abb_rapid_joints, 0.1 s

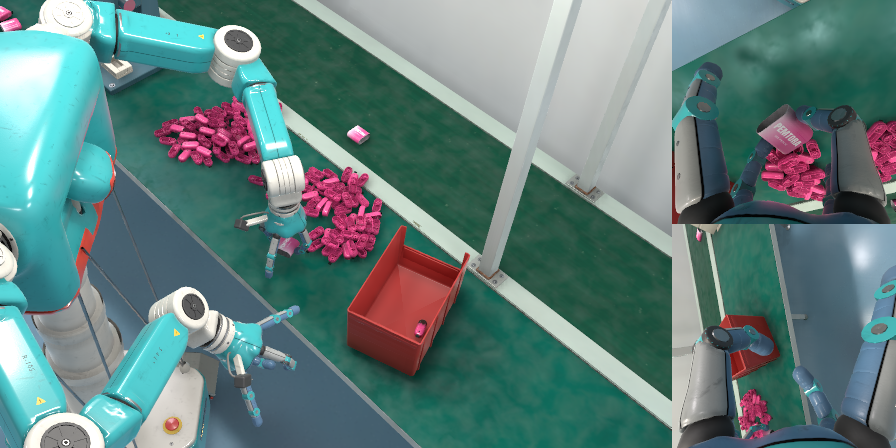R joints 61 72 -74 133 28 -71 -69, 474 -269 187, 71 1 -70, -65 38 -66, 30, tips 0 -22 111, 96 0 108, 0 22 111, -96 0 108. L joints 71 27 -78 85 -107 81 -130, 456 79 65, 1 3 -100, -92 38 1, 36, tips 0 25 123, 76 0 121, 0 -25 123, -79 0 121. Torso joints 449. Camera 539 -938 1376, 1 64 -77, 100 2 3
T_ROB_R: MoveAbsJ [60.8,72.1,-74.2,133.4,28.4,-70.6,-69.1], vmax, fine, tool0;
T_ROB_R: g_MoveTo 30.3;
T_ROB_R: Set_thumb [0.0,-22.0,111.3];
T_ROB_R: Set_index [96.4,0.0,108.4];
T_ROB_R: Set_middle [0.0,21.7,111.1];
T_ROB_R: Set_ring [-96.5,0.0,108.2];
T_ROB_L: MoveAbsJ [71.0,27.1,-77.9,84.9,-106.5,81.4,-130.4], vmax, fine, tool0;
T_ROB_L: g_MoveTo 35.8;
T_ROB_L: Set_thumb [0.0,24.5,122.8];
T_ROB_L: Set_index [76.2,0.0,121.3];
T_ROB_L: Set_middle [0.0,-24.6,122.9];
T_ROB_L: Set_ring [-78.9,0.0,120.7];
Set_torso [449.0];

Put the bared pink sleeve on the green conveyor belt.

T_ROB_R: g_MoveTo 30.2;
T_ROB_R: Set_thumb [0.0,-21.9,111.3];
T_ROB_R: Set_index [96.0,0.0,108.8];
T_ROB_R: Set_middle [0.0,21.8,111.0];
T_ROB_R: Set_ring [-95.8,0.0,108.0];
T_ROB_L: MoveAbsJ [71.2,28.4,-78.0,87.2,-107.0,81.7,-129.2], vmax, fine, tool0;
T_ROB_L: g_MoveTo 20.8;
T_ROB_L: Set_thumb [0.0,17.0,120.2];
T_ROB_L: Set_index [75.7,0.0,121.5];
T_ROB_L: Set_middle [0.0,-13.5,119.1];
T_ROB_L: Set_ring [-78.3,0.0,121.0];
